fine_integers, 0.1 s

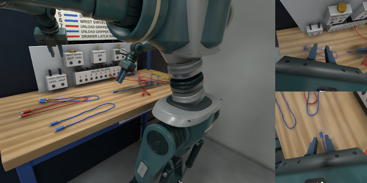R 399 7 70, 10 53 -84, 98 -20 0, 26. L 489 285 229, 50 -24 -83, -43 -90 0, 26. Base. Camera -289 499 345, 68 -63 -38, -67 -74 3
39896,666,6967,-21030,-17125,-6126,2575,48858,28465,22922,28216,-6357,8542,2566,0,0,0

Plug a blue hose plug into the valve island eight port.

39565,1616,5564,-20119,-17627,-6182,2575,48849,28460,22839,28216,-6355,8534,2566,12,-1,4
